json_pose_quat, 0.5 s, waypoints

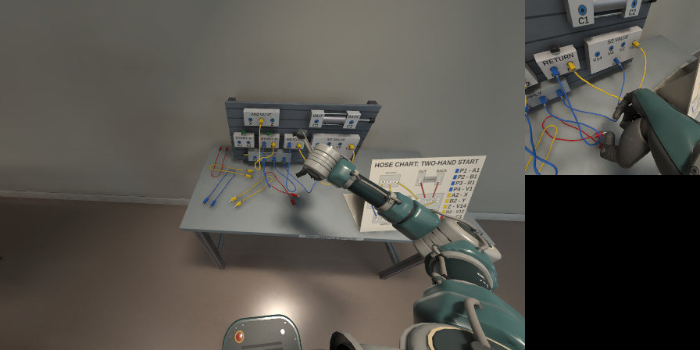R 572 -207 951, 31 35 -88, 48 -86 -17, 12, tips 18 27 106, 17 67 108, 7 43 74, -10 40 66, -21 39 60. Base. Head -5 48. Camera 132 -11 1450, 67 -6 -74, -9 -100 0
{"arm": {"position": [0.572, -0.207, 0.951], "rotation": [0.138, -0.944, -0.226, -0.200], "gripper": 0.012, "thumb": [0.018, 0.027, 0.106], "index": [0.017, 0.067, 0.108], "middle": [0.007, 0.043, 0.074], "ring": [-0.010, 0.040, 0.066], "little": [-0.021, 0.039, 0.060]}, "base": [0.000, 0.000, 0.000], "head": [-0.086, 0.836]}

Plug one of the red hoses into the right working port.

{"arm": {"position": [0.564, -0.206, 0.949], "rotation": [0.151, -0.927, -0.286, -0.190], "gripper": 0.013, "thumb": [0.017, 0.027, 0.107], "little": [-0.020, 0.039, 0.059]}, "head": [-0.088, 0.836]}
